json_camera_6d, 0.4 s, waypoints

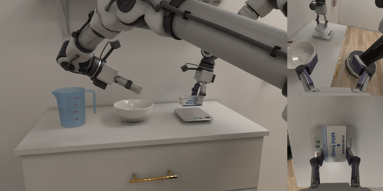R 231 19 1005, -25 95 17, -17 -22 96, 59. L -30 -25 748, 80 40 46, 41 20 -89, 96. Camera 334, -1 -97 -23
{"right": {"position": [0.231, 0.019, 1.005], "rotation": [-0.953, -0.215, -0.215, -0.167, -0.218, 0.962], "gripper": 0.059}, "left": {"position": [-0.030, -0.025, 0.748], "rotation": [0.448, -0.894, -0.001, 0.407, 0.205, -0.890], "gripper": 0.096}}

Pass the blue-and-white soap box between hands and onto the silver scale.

{"right": {"position": [0.242, 0.035, 1.022], "rotation": [-0.959, -0.204, -0.197, -0.150, -0.225, 0.963], "gripper": 0.050}, "left": {"position": [-0.031, -0.025, 0.747], "rotation": [0.447, -0.895, -0.002, 0.407, 0.205, -0.890], "gripper": 0.096}}
